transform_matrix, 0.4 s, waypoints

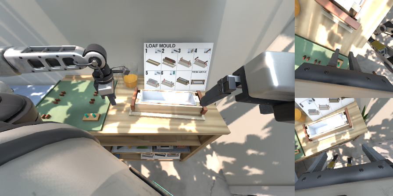R 313 -58 318, 38 14 -91, 35 -94 0, 110. L 291 330 131, 1 0 -100, -72 -69 -1, 30. Base. Head 30 48. Camera 108 40 482, 58 34 -74, 50 -87 0
right matrix: 0.858 0.345 0.380 0.313 0.316 -0.939 0.139 -0.058 0.405 0.001 -0.914 0.318; gripper: 0.110
left matrix: 0.693 -0.721 0.010 0.291 -0.721 -0.693 0.002 0.330 0.006 -0.009 -1.000 0.131; gripper: 0.030
base: 0.000 0.000 0.000
head: 0.525 0.838

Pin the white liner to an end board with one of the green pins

right matrix: 0.858 0.345 0.381 0.313 0.316 -0.939 0.138 -0.058 0.406 0.002 -0.914 0.318
left matrix: 0.820 -0.573 0.003 0.190 -0.573 -0.820 0.002 0.452 0.001 -0.004 -1.000 0.086
